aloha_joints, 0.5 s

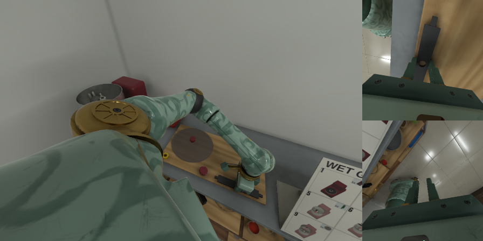R joints 43 38 -18 94 160 156 -53, 498 -361 145, 0 0 -100, 10 -100 0, 22. L joints 76 37 -101 105 91 -86 49, 417 153 27, 0 0 -100, 76 64 0, 31. Torso joints 317. Base. Head 64 43. Camera 110 74 598, 32 66 -68, 90 -44 0
[1.331, 0.647, -1.757, 1.839, 1.592, -1.500, 0.851, 0.28, 0.754, 0.665, -0.323, 1.638, 2.797, 2.717, -0.933, 0.20, 0.317, 0.000, 0.000, 0.000, 1.119, 0.752]

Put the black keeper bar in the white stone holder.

[1.385, 0.662, -1.754, 1.895, 1.649, -1.551, 0.895, 0.19, 0.754, 0.666, -0.322, 1.639, 2.797, 2.718, -0.933, 0.20, 0.317, 0.000, 0.000, 0.000, 1.119, 0.752]
